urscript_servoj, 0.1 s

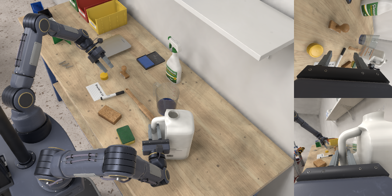R joints 40 43 5 103 77 82 25, 497 -230 177, 49 86 11, 87 -49 0, 24. L joints 22 41 -12 83 45 64 145, 545 293 98, 29 -71 -64, 24 -60 76, 70. Torso joints 593. Camera 70 -844 1218, 36 56 -75, 83 -55 -1
servoj([0.6950, 0.7445, 0.0815, 1.8048, 1.3401, 1.4290, 0.4310]) # right
rq_move(199) # right
servoj([0.3804, 0.7164, -0.2021, 1.4457, 0.7892, 1.1125, 2.5251]) # left
rq_move(92) # left
set_torso([0.593])

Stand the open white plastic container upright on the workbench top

servoj([0.6995, 0.7482, 0.0804, 1.8071, 1.3438, 1.4273, 0.4151]) # right
rq_move(155) # right
servoj([0.3796, 0.7158, -0.2024, 1.4455, 0.7888, 1.1128, 2.5263]) # left
